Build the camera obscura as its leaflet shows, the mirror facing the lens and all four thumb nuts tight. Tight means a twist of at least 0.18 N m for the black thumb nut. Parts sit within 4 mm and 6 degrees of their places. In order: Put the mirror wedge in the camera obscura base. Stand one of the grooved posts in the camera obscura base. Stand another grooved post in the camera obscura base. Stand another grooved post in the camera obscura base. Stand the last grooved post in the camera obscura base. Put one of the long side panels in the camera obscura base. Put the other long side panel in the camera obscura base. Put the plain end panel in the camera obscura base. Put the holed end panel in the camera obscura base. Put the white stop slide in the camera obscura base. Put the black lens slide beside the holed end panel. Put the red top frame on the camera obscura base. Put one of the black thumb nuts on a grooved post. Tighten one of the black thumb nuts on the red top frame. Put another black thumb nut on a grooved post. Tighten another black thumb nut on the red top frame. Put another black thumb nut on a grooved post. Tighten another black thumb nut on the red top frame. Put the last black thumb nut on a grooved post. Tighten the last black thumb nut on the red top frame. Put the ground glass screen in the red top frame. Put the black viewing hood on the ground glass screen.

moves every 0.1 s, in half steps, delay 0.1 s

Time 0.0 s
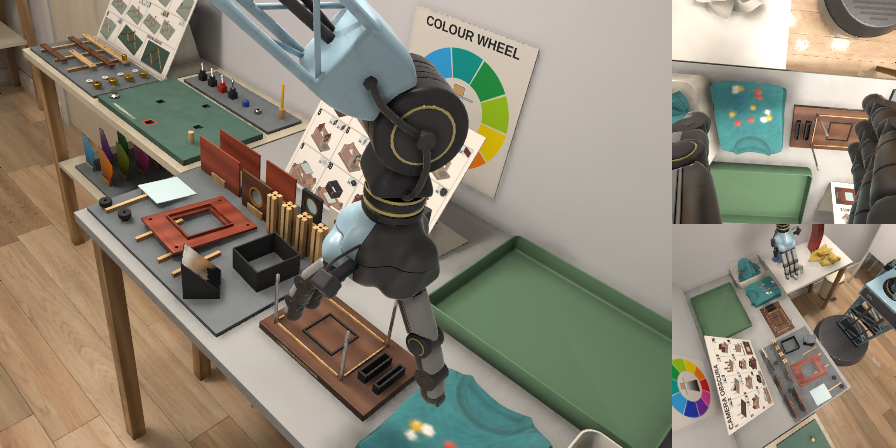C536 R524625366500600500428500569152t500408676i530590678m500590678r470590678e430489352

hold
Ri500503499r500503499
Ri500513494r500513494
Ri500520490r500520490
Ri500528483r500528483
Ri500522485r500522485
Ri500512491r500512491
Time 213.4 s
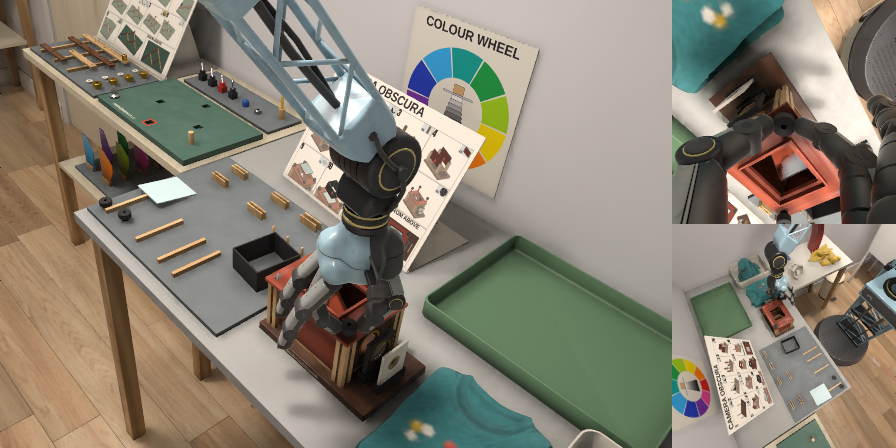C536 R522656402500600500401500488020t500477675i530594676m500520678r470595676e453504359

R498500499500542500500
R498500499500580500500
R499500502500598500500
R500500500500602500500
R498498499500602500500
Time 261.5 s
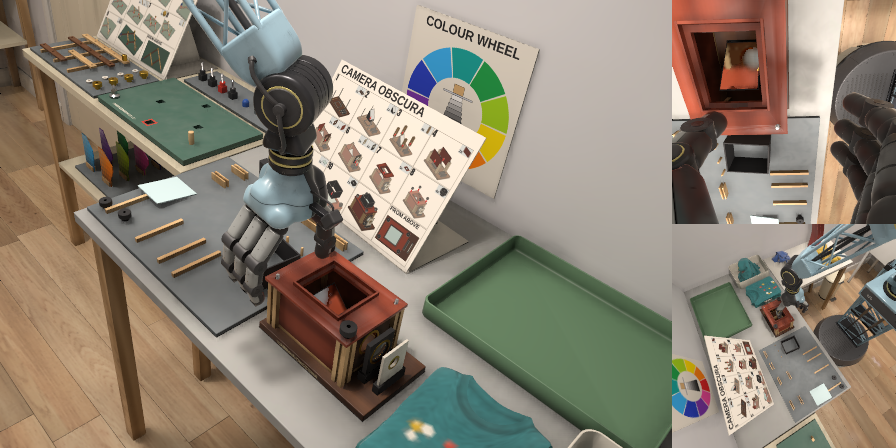C536 R493650428500600500432500427113t500427676i530566678m500563678r470565678e414497441

R429504559499432502500t500508499i500489500m500488500r500488500
R432506558500434500500t500508499i500489500m500488500r500488500
R434508559502434501500t500509500i500488500m500488500r500489500
R434508559501434503500t500509500i500488500m500489500r500489500
R436510558499434502500t500510500i500488500m500489500r500489500
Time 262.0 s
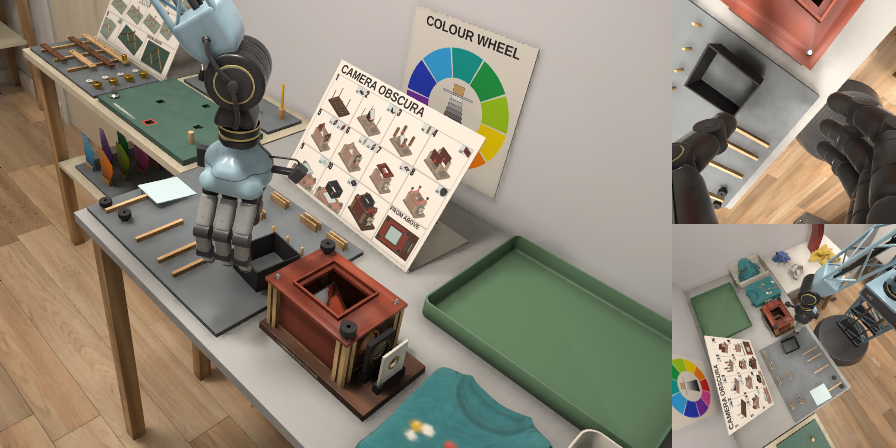C536 R474652444500600500490500401084t500439676i530549678m500546678r470547678e404490437

R436510558500432500500t500511500i500488500m500488500r500488500
R434512559502432501500t500510500i500488500m500488500r500488500
R435512557502434501500t500511500i500488500m500489500r500488500
R432514558500434500500t500511500i500490500m500495500r500495500
R429512559500432500500t500512500i500495500m500496500r500495500
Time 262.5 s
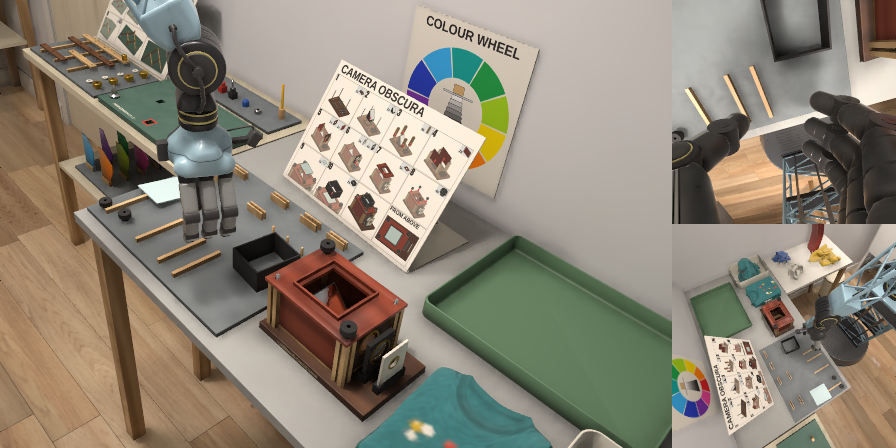C536 R456655460500600499552499414054t500454676i530532678m500530678r470531678e398488436

R429512559502432501500t500512500i500496500r500497500
R431512560501434503500t500512500i500498500
R433516561499434502500t500504499i500496499m500497499r500497499
R430522563500434500500t500501500i500499500m500500501r500499500
R424526566502434501500t500502500m500500501
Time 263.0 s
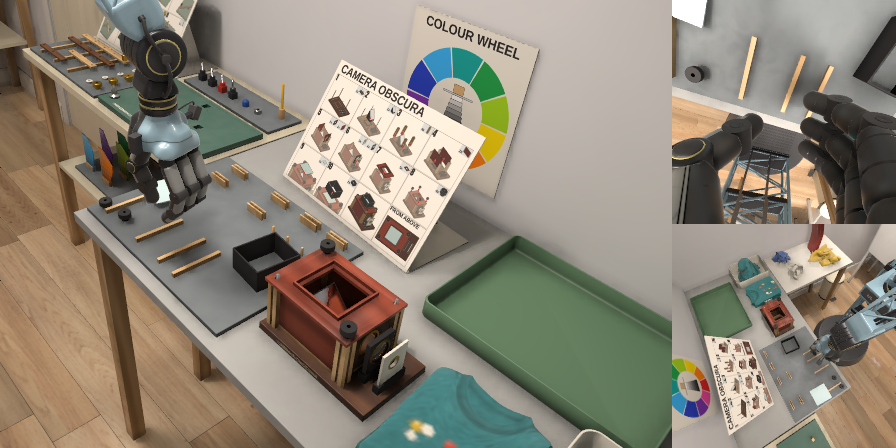C536 R437660476501600499593499462039t500465676i530527678m500528678r470528678e394489440

R421530568502434501500t500504499i500499500m500499500r500499500
R419538568501434503500t500513497i500494499m500494498r500494499
R421548568501436503500t500501500i500501500m500500499r500501500
R430554562502446501500t500500501m500502500
R452552541502470501500m500503501r500503501
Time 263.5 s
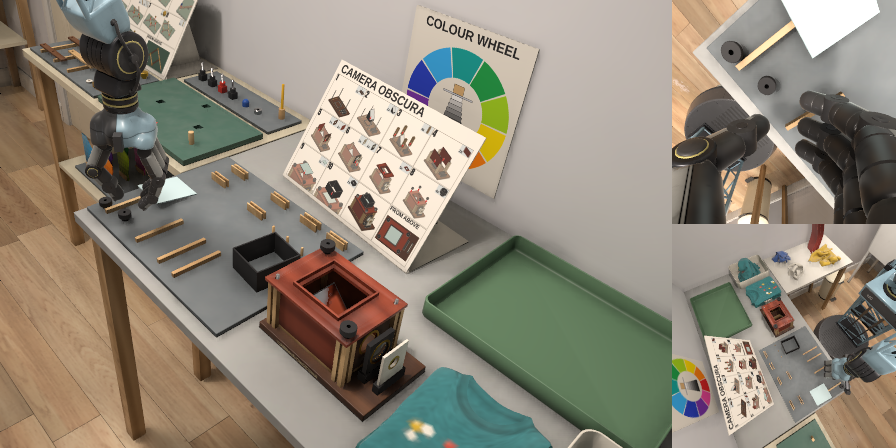C536 R415671494500600499598500521033t500471675i530526678m500527677r470527678e391497453

R474542520t500499501
R493522506502500501500
R500506500
hold
hold
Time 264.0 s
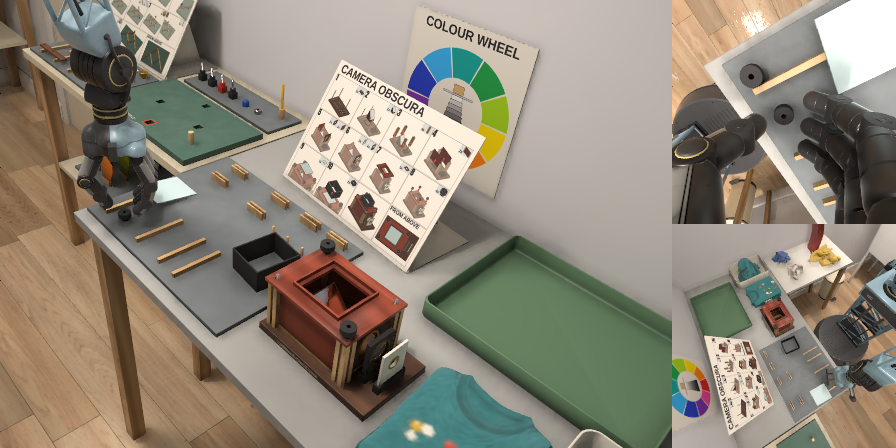C536 R412677497500600500597500525036t500469676i530528678m500528678r470528678e391501458

hold
R500512500
R500526500
R500530500
R498526499
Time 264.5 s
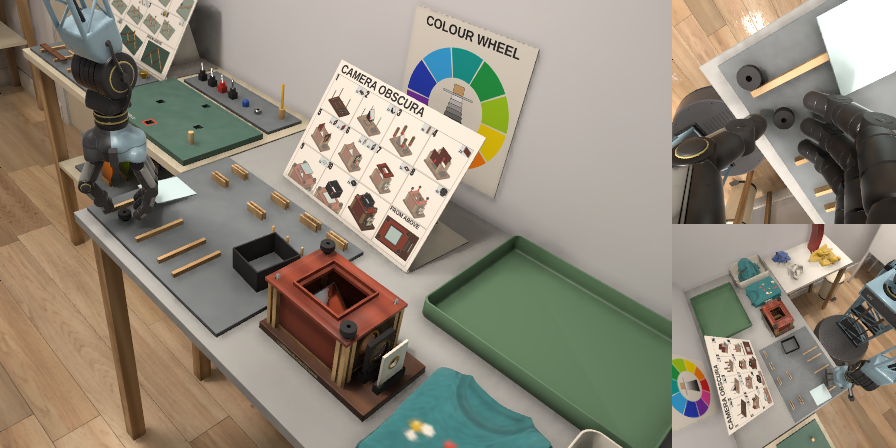C536 R412681497500600500597500525036t500469676i530528678m500528678r470528678e393504460

R499514497
hold
hold
hold
Rt500502500i500499500m500498500r500498500
Rt500505500i500495500m500495500r500494500
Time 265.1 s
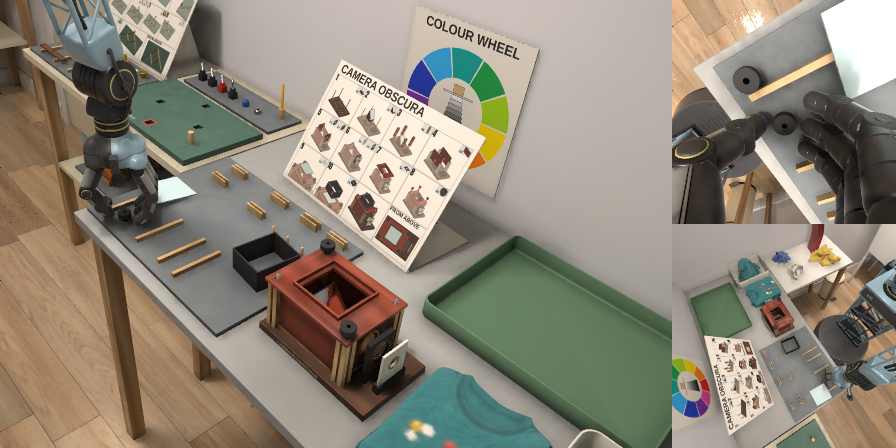C536 R412683497500600500597500525035t500470676i530528678m500528678r470528678e393505462

R500500500t500505500
Rt500505500i500495500m500495500r500494500
Rt500505500i500495500m500495500r500495500
Rt500505500i500495500m500495500
Rt500503499i500499499m500499499r500499499
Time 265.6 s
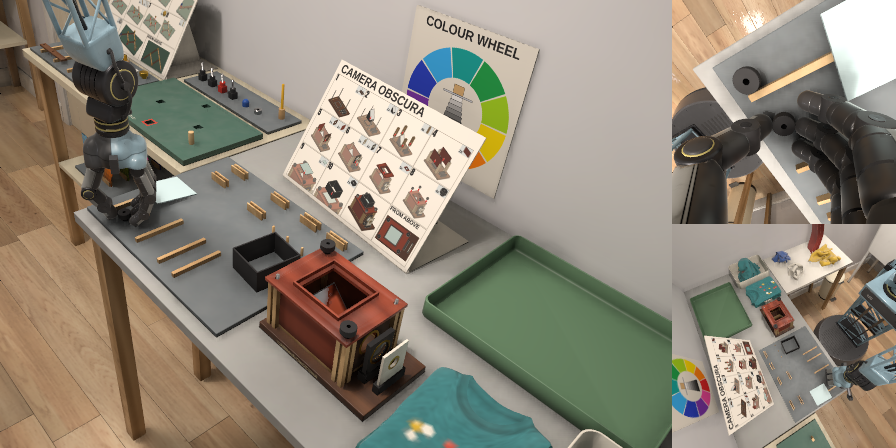C536 R412683497500600500597500525023t500476676i530521678m500522679r470520678e393505462

Rt500505498i500499499m500497499r500498499
Rt500509497i500498499m500495498r500497499
Rt500508497r500497499
Ri500497500m500492498r500496499
Rm500491497
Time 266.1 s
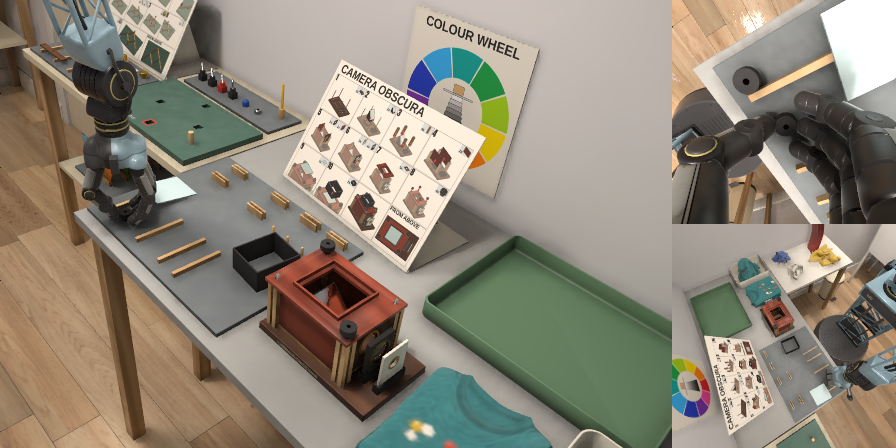C536 R412683497500600500597500525021t500479675i530518677m500524678r470517677e393505462

Rt500506498m500490497
Ri500498499
Rr500499500
R500496500
R503478499500494500500
R507458494500486500500
R520440483500466500500
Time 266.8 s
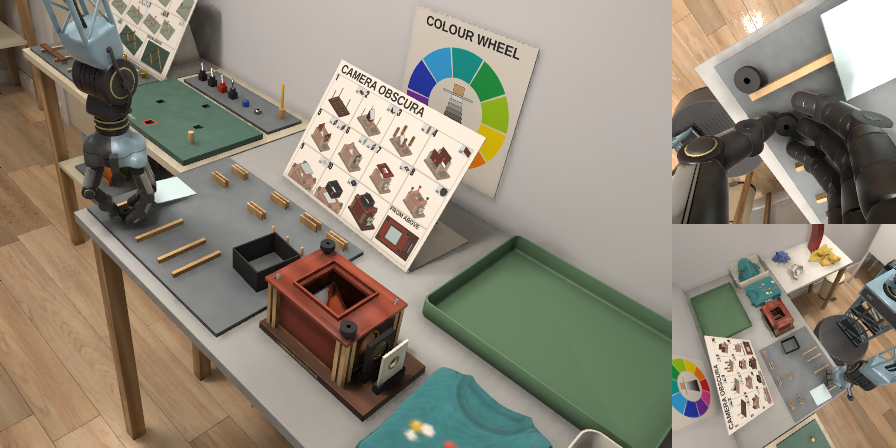C536 R412680497500600500596500528021t500480675i530516676m500524678r470514677e393502458

R534430471500446500500
R546434463500438500500
R550448458497436501500
R554460455497436501500
R556466454500436500500
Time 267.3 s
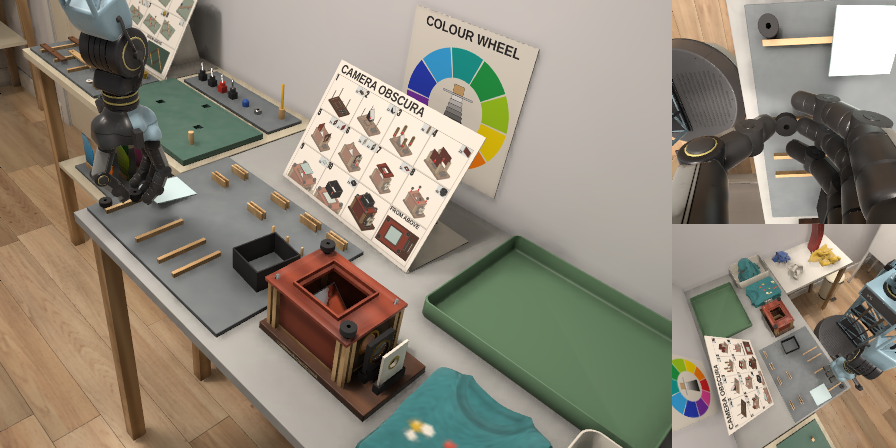C536 R423664488500600500569500572021t500480675i530516676m500524678r470514677e402491439

R555472454500436500500
R551476457500436500500
R550478458498436499500
R550480458498436499500
R552482459499436502500
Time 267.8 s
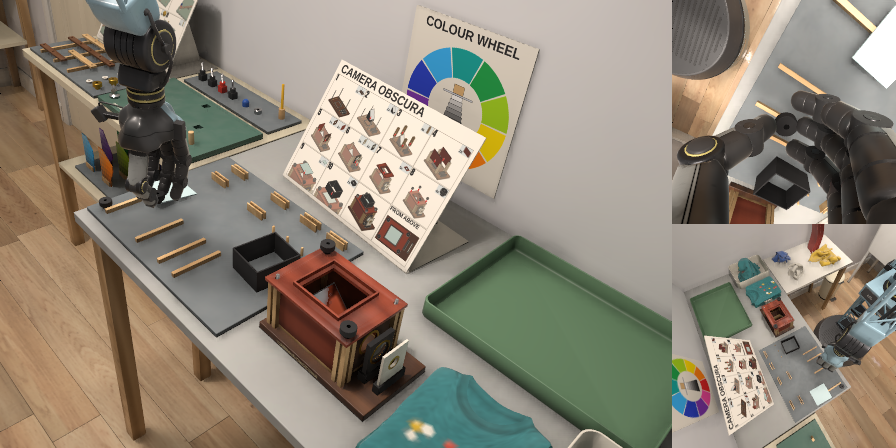C536 R437657476501600500515500599021t500480675i530516676m500524678r470514677e413487423

R554484460499436502500
R553486457500436500500
R551486457500436500500t500505499m500489497
R551486457500436500500
R551488457500436500500
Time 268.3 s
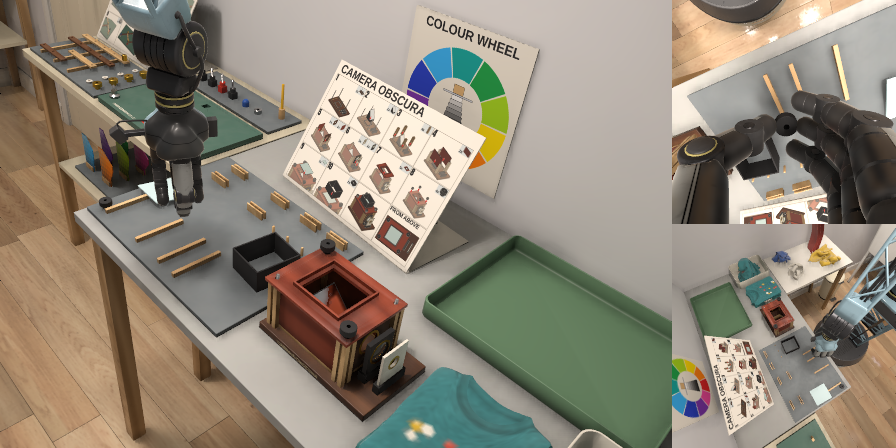C536 R452652464500600500456500590021t500479675i530516676m500523678r470514677e423486408

R551488457498436499500
R554488455498436499500
R556488456500436500500
R558490455500436500500
R558494455500436500500
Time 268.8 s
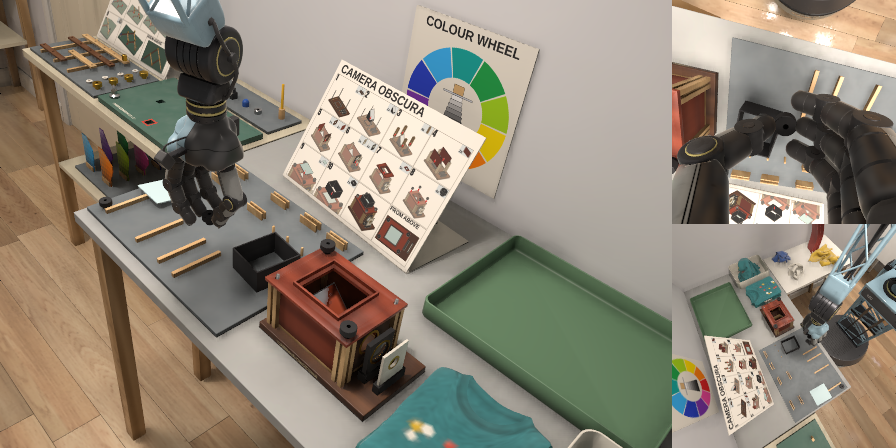C536 R467649453500600500412500548021t500479675i530516676m500523678r470514677e431487393

R559498453500436500500
R564496451500436500500
R565496449500436500500
R568500447501436498500
R567506444501442498500
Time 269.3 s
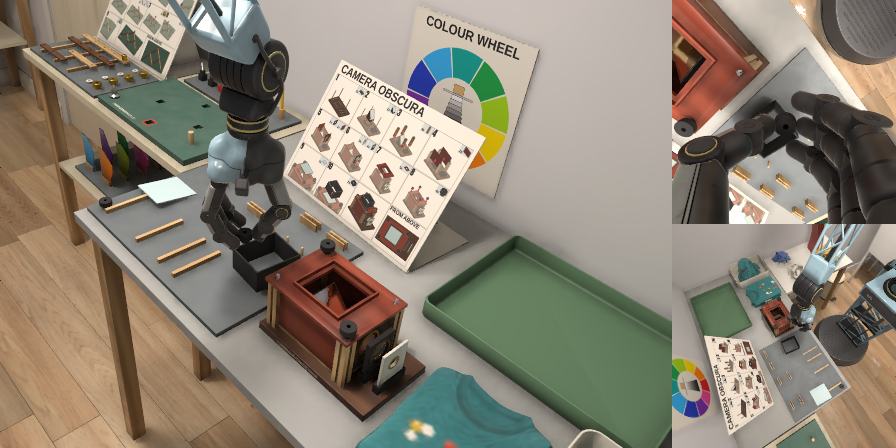C536 R484648440500600500401500489021t500479675i530516676m500523678r470514677e440492376

R556512454500462500500
R539516469498484499500
R521512487
hold
R498500499
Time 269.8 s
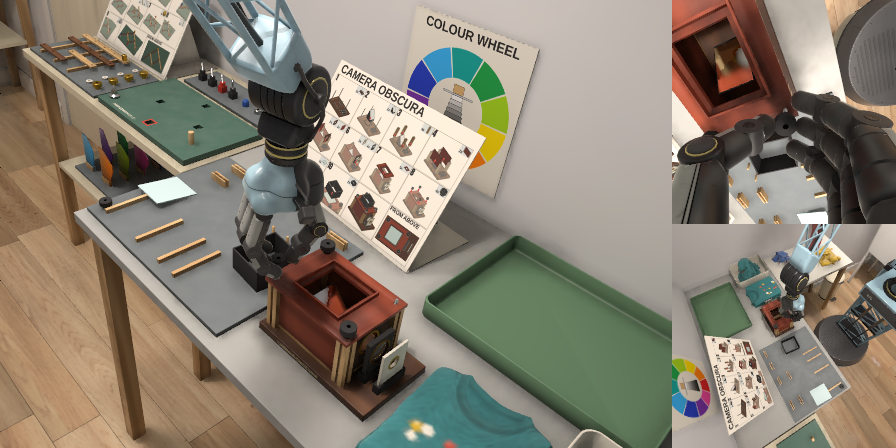C536 R495651431500600500406500465021t500479675i530516676m500523678r470514677e446497369

hold
hold
R500506500
R500510500
R500512500
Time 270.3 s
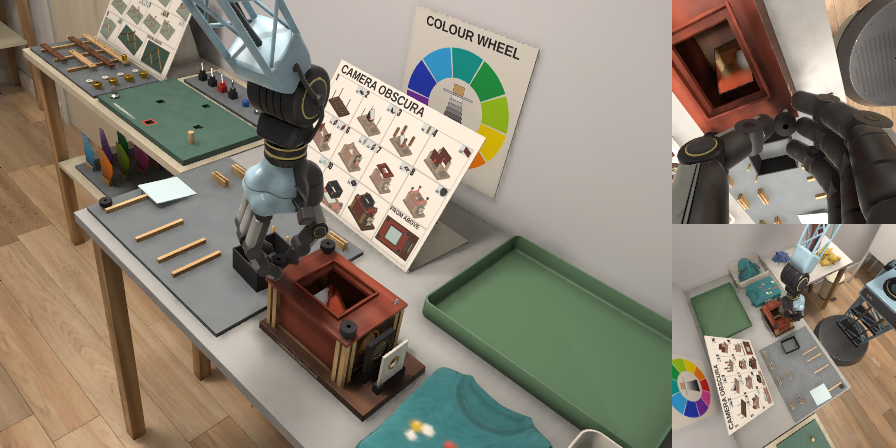C536 R495652431500600500406500466021t500479675i530516676m500523678r470514677e446497370

R500512500
R500510500
R500508500
hold
R501502498
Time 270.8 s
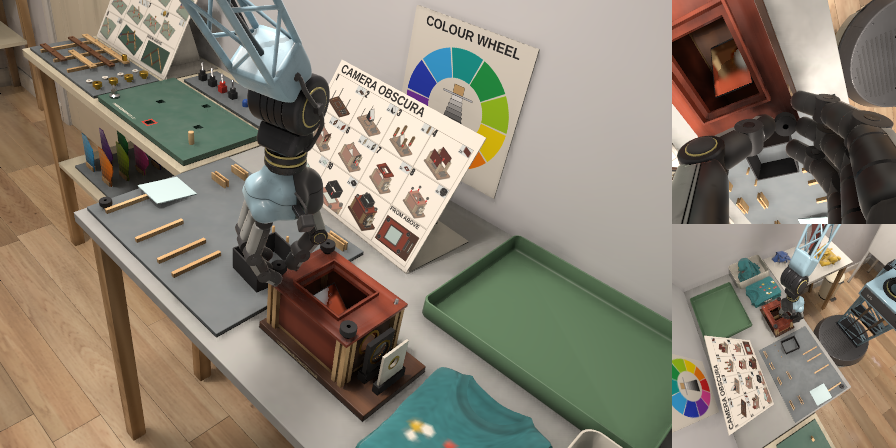C536 R495654431500600500406500466021t500479675i530516676m500523678r470514677e448498370

R500502500
hold
R497502501
hold
R499502497
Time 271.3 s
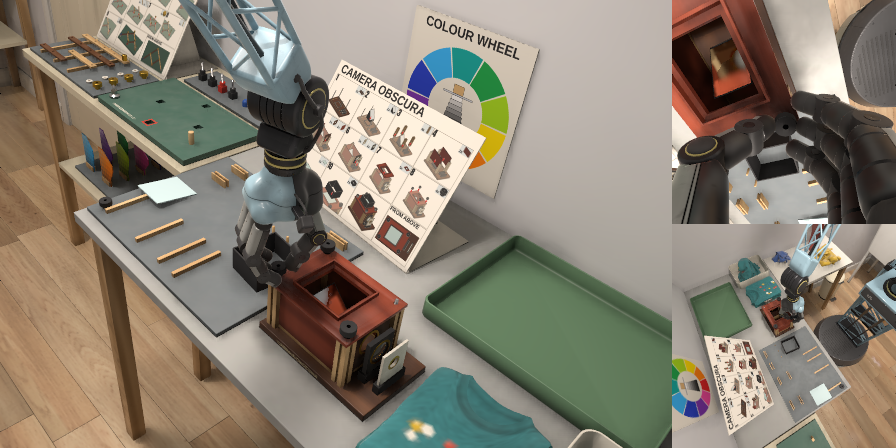C536 R495655431500600500406500466021t500479675i530516676m500523678r470514677e448498371

hold
R500502500
R499504502t500505499i500501501
hold
R500502500
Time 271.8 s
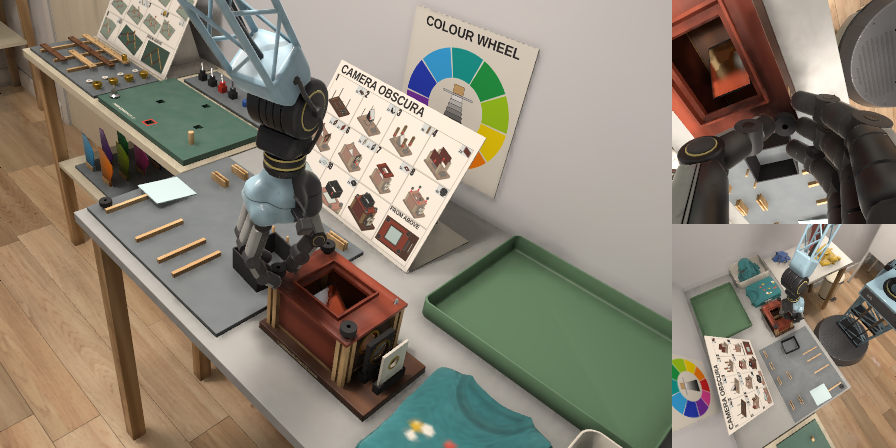C536 R495655431500600500406500466021t500478676i530516676m500522678r470514677e448499371

Rm500491497r500501500
Rm500493498
R500502500500508500500t500504499
R500502500500542500500i500501500r500501501
R500500500500580500500m500493498
R498500499500598500500
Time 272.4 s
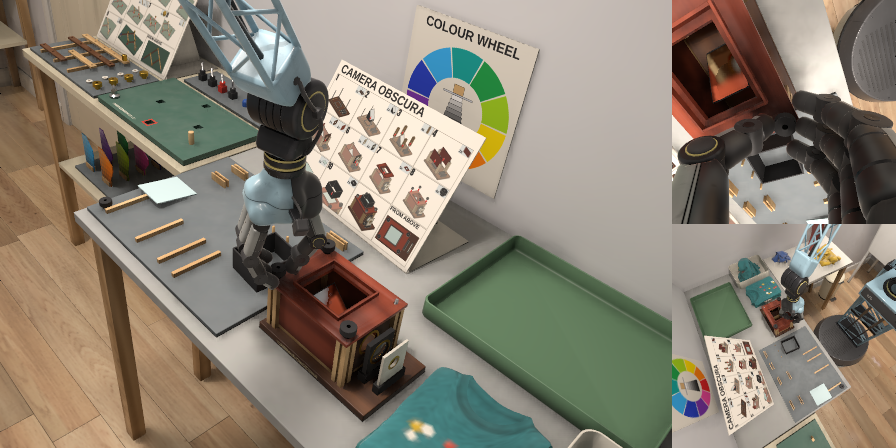C536 R495655431500600500401500487021t500478676i530517677m500522678r470515677e447497375

R498500499500604500500
R500500500500604500500
R498500499500604500500t500504499m500494498
R498500499500604500500
R498500499500604500500
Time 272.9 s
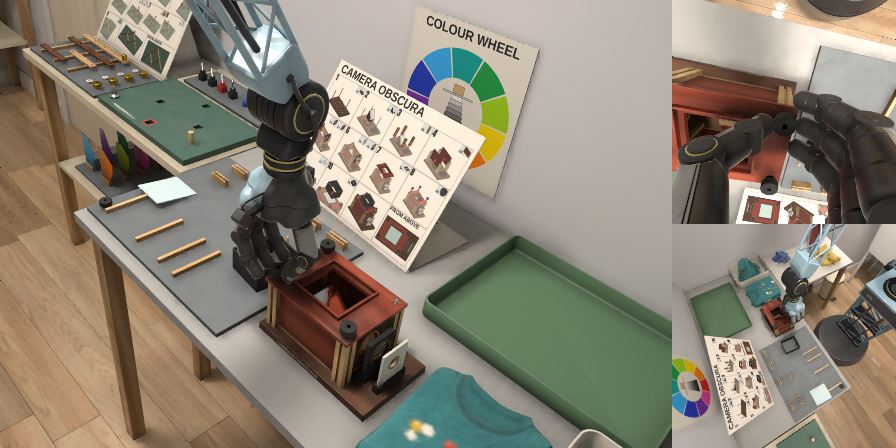C536 R494655430500600500434500575021t500478676i530518677m500522678r470515678e441493387

R500500500500604500500
R499500502500604500500
R499500502499604502500
R500500500499604502500
R500500500498604499500
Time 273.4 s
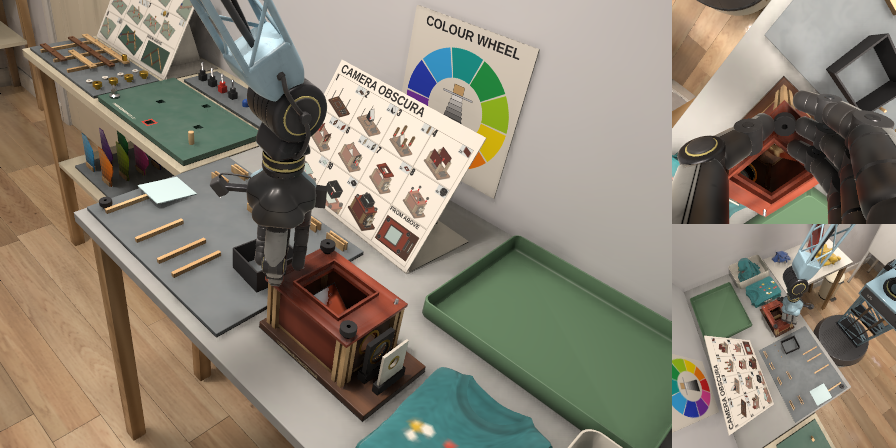C536 R494655430500600500526500597021t500477676i530518677m500522678r470515678e436491399

R499500502498604499500
R499500502500604500500t500503499r500501500
R500500500500604500500
R500500500498604499500
R500500500498604499500
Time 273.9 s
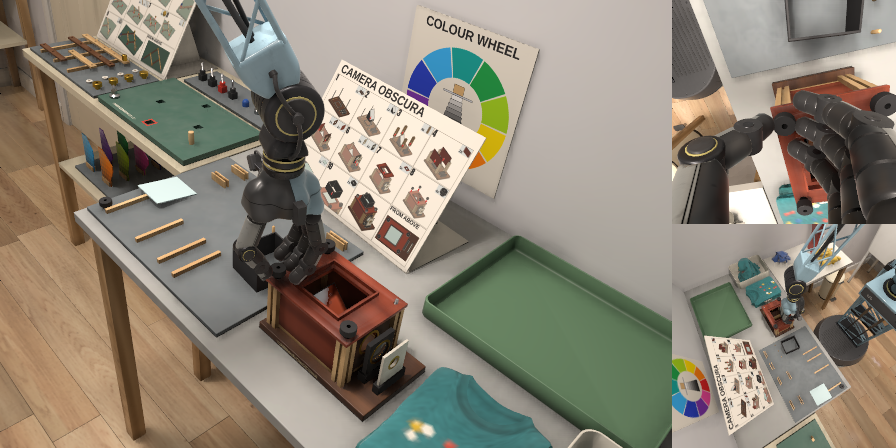C536 R494655431500600500591500540022t500477676i530518677m500522678r470516678e432491408

R500498500500604500500t500505498r500499500
R500500500500604500500
R500500500498604499500t500506498i500499500m500493498
R500498500498604499500
R500498500500604500500
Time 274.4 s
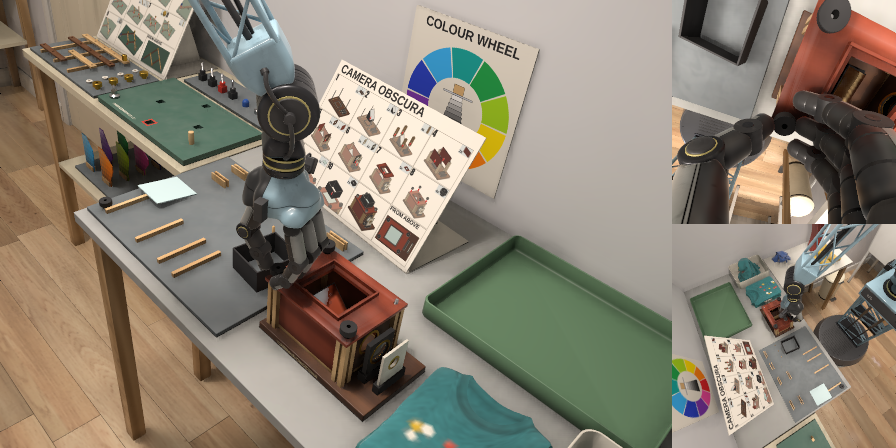C536 R494655431500600500584500446021t500477676i530518677m500522678r470515678e427492420

R500500500500604500500
R500500500498604499500
R500500500498602499500
R500500500500602500500
R499500497500600500500t500504498i500501500
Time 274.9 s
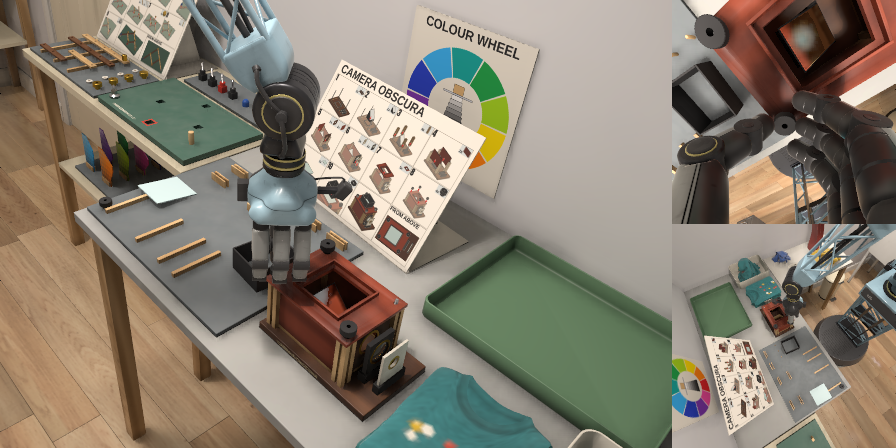C536 R494655431500600500501500400021t500478676i530517677m500522678r470515678e422496433

R499500497498600499500t500504499
R498500499498598499500
R500500500500568500500t500507498
R500500500500528500500i500499500
hold
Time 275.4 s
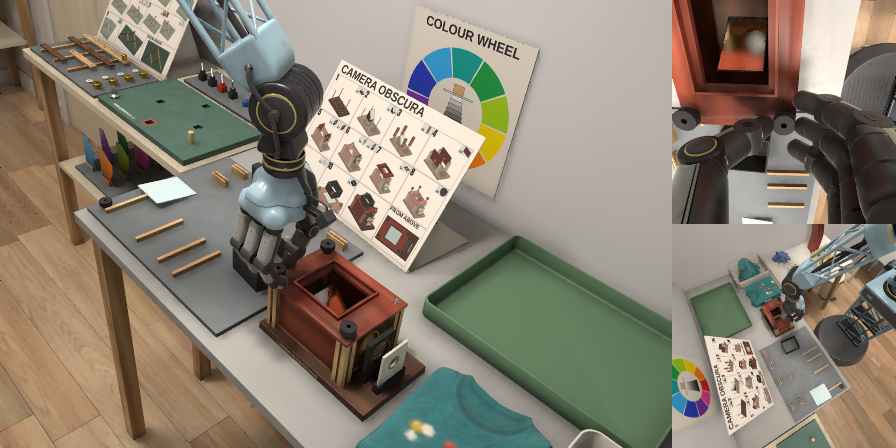C536 R495655431500600500424500435021t500477676i530518677m500521678r470515678e417501445

hold
R498500499500500500500t500504499m500496499
Rt500501500m500499500
Rt500499500i500501500m500501500
Ri500502500r500501500
R500502500t500499500m500501500r500502500
Ri500503500m500502500
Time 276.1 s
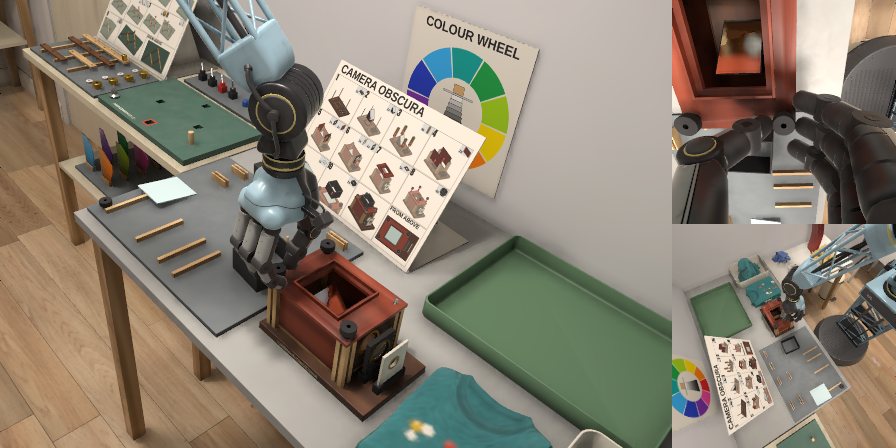C536 R494655431500600500423500436024t500475677i530518677m500522678r470516678e417501445

Rt500496500i500505500m500504500r500505500
Rt500494499i500507500m500505499r500509500
Rt500495499
Rt500498499i500504501m500501500
R500500500500488500500r500503501
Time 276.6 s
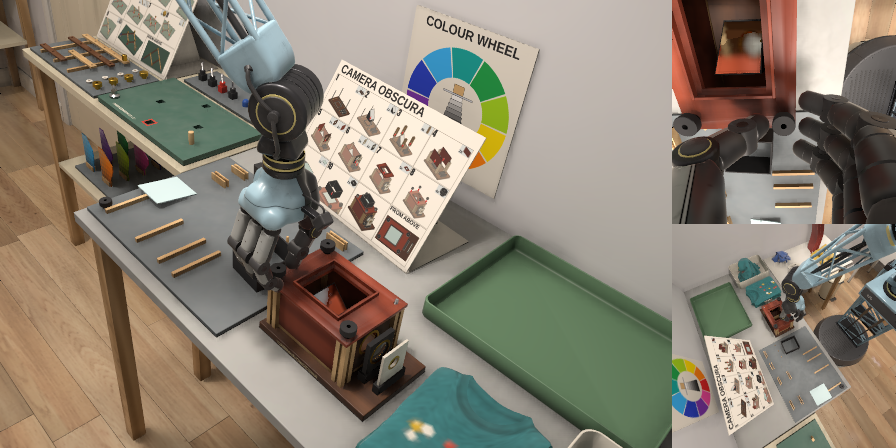C536 R494656431500600500423500436034t500470676i530525677m500527678r470524678e417501445

R500498500500452500500t500501500
R501498498500418500500
R499498497500404500500
R498500499500400500500
R500498500502398501500
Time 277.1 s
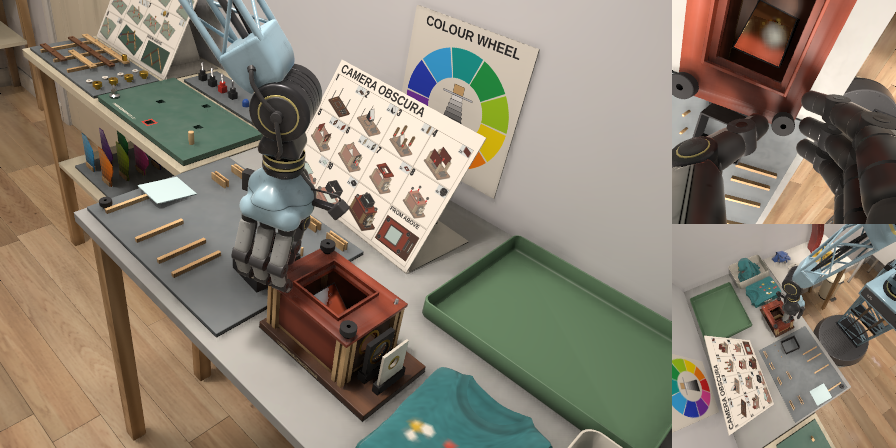C536 R494656431500600500474500403033t500471676i530526678m500527678r470527678e421497435

R502498501502398501500
R502498501500400500500
R500500500500400500500
R500500500500398500500
R499500497502394501500
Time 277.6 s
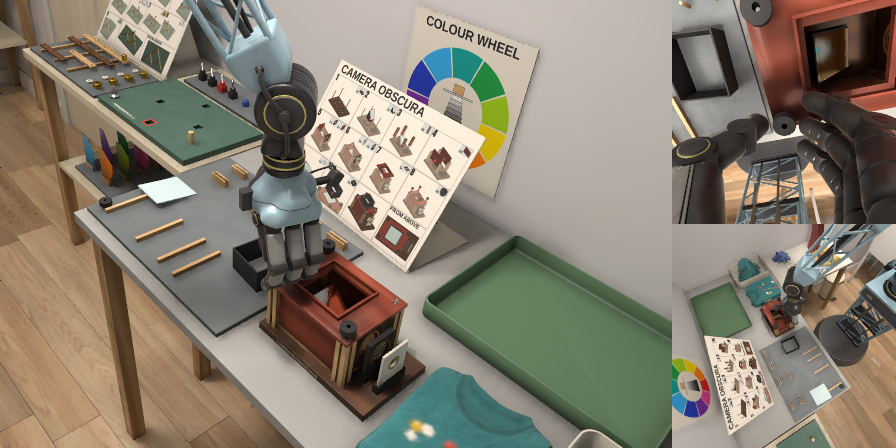C536 R494655431500600500565500424033t500471676i530526678m500527678r470527678e426493423

R500500500502394501500
R500498500500394500500
R500500500500394500500
R500500500500394500500
R501500498502394501500
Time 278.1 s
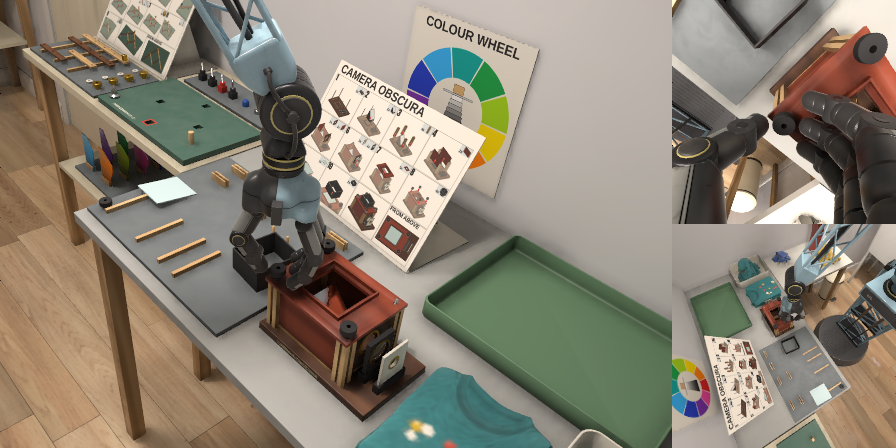C536 R494655431500600500599500515033t500471676i530526678m500527678r470527678e431491411

R500500500502394501500
R500500500500394500500
R500500500500394500500
R500500500500394500500
R501498498500394500500
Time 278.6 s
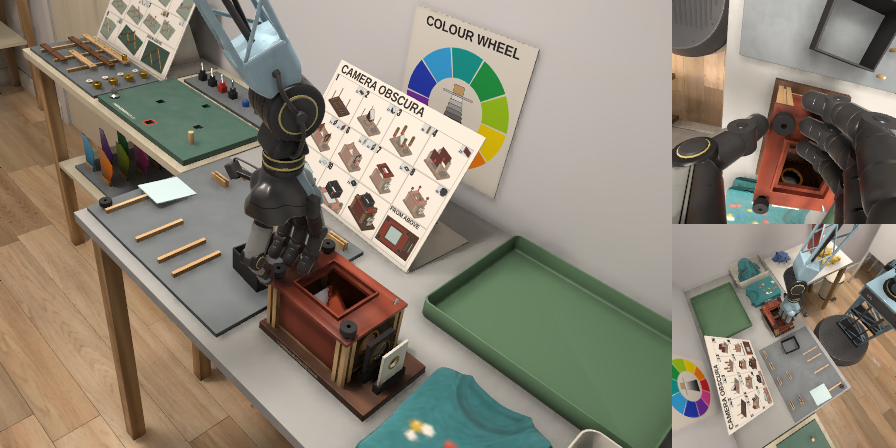C536 R494655431500600500540500592033t500471676i530526678m500527678r470526678e436491399

R498500499500394500500
R498500499500394500500
R500500500499396502500
R500500500499398502500
R502500501502400501500
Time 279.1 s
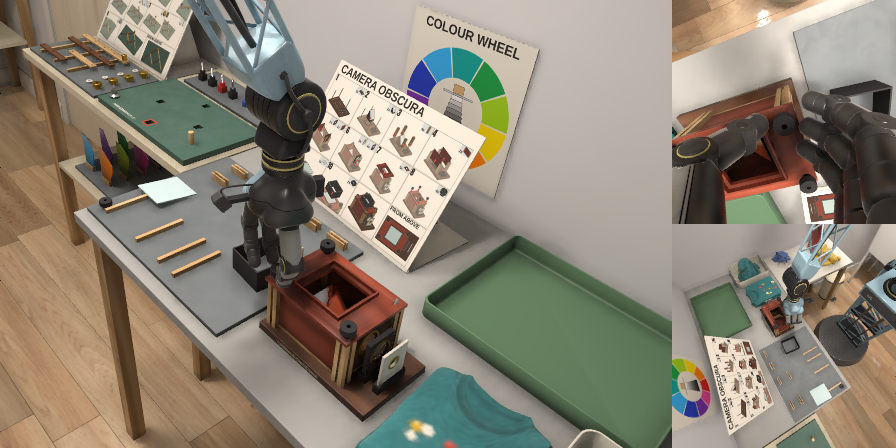C536 R494655430500600500453500588033t500471676i530526678m500527678r470526678e440493390

R500500500502400501500
R500500500500400500500
R500500500500400500500
R498500499500398500500
R498500499502398501500
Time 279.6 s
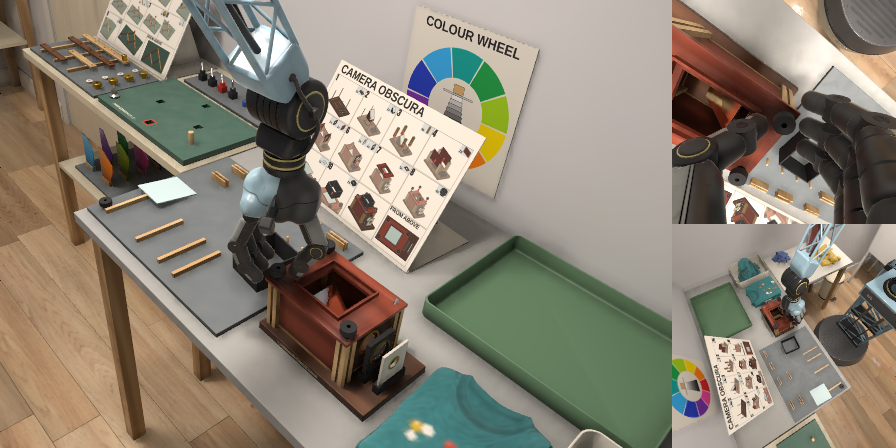C536 R494655431500600500400500502033t500471676i530526678m500527678r470526678e446497375

R500500500502416501500
R500500500500454500500
hold
R499500502
hold
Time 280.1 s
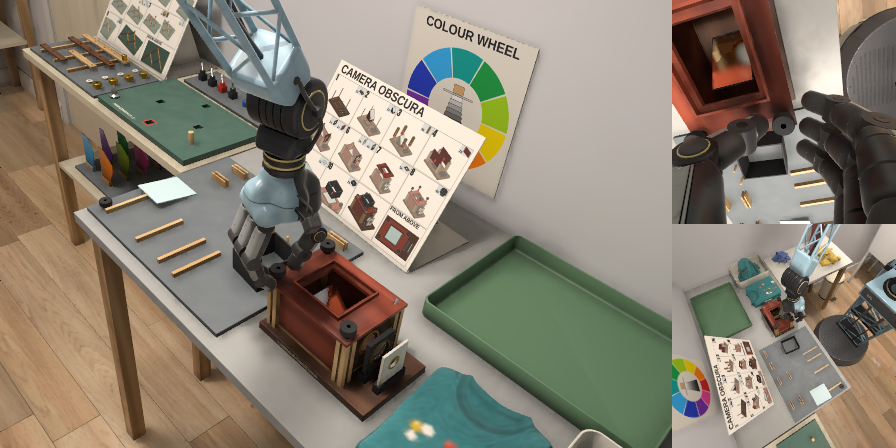C536 R494655431500600500411500454033t500471676i530526678m500527678r470526678e449499369

Rt500503500i500497500m500497500r500496500
R500502500t500505500i500495500m500495500r500494500
R500504500t500505500i500495500m500495500
R500504500t500505500i500495500m500495500r500496500
R500502500500516500500t500503499i500499499m500498499r500498499
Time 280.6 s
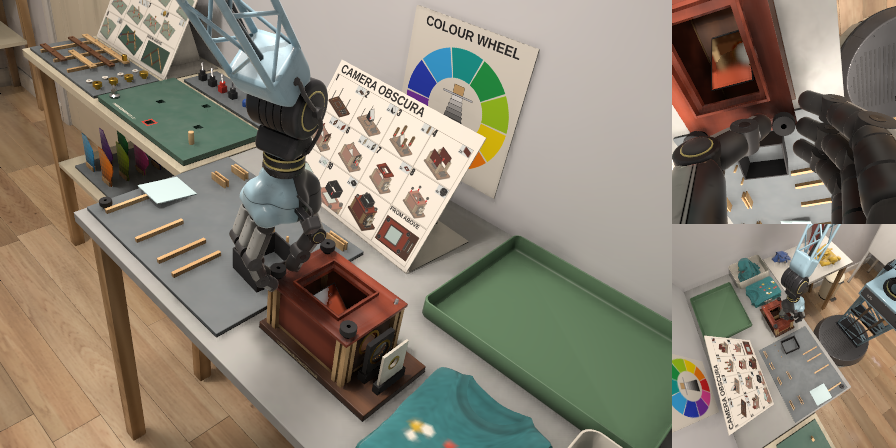C536 R495656431500600500411500455025t500475676i530522678m500523678r470522678e449499370

R498502499500556500500t500505498i500498499m500497499r500497499
R500502500500588500500t500509497i500497499m500495498r500496498
R499500502500600500500
R498498499500602500500i500497499r500497499
R498498499500602500500m500494499r500498500
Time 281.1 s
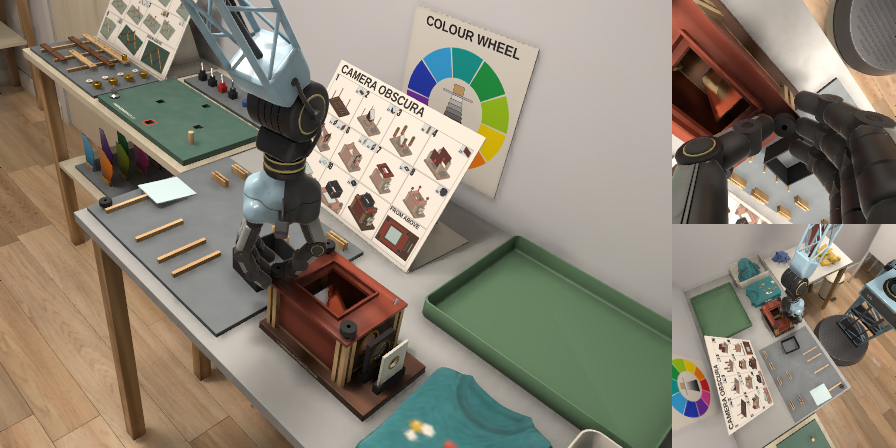C536 R495656431500600500400500509021t500478675i530518677m500522678r470517677e446497377

R497500501500602500500t500507498i500498500r500498500
R497500501498602499500
R497500501498602499500
R499500502500604500500t500506498
R499500502500606500500t500505498i500501500m500495498r500501500
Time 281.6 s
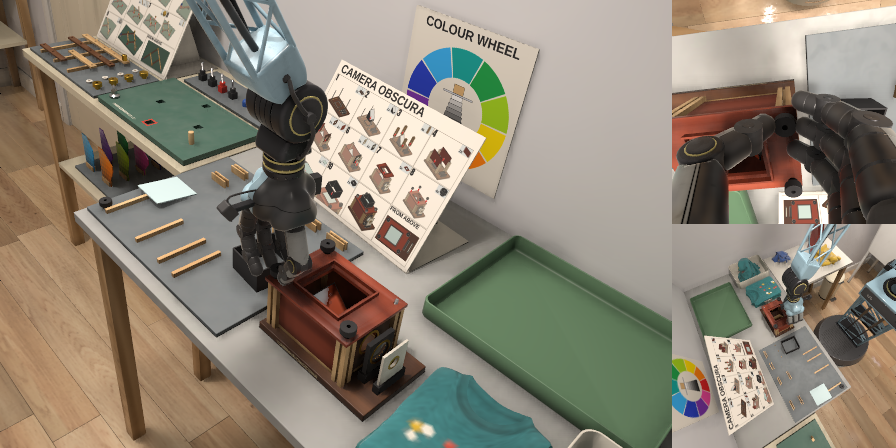C536 R494656430500600500451500587021t500478675i530516677m500522678r470515677e440493390

R499500502500606500500t500504499m500496499r500501501
R499500502500606500500t500503499i500502501r500502501
R499500502500606500500
R499500502500606500500i500501500
R503502499498608499500t500504499
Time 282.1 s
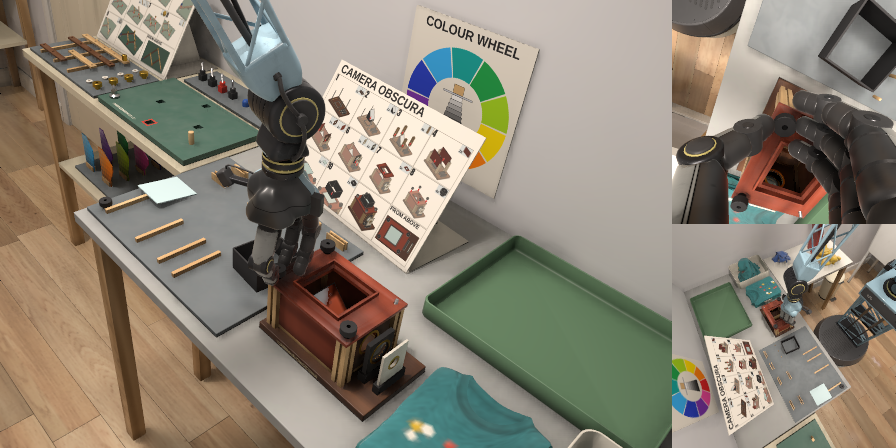C536 R494656431500600500547500588021t500478675i530518678m500522678r470518678e435491401

R503504499499608502500r500498500
R500504500500606500500
R500502500500606500500t500503499m500497499
R500500500500606500500
R500500500500606500500t500502500
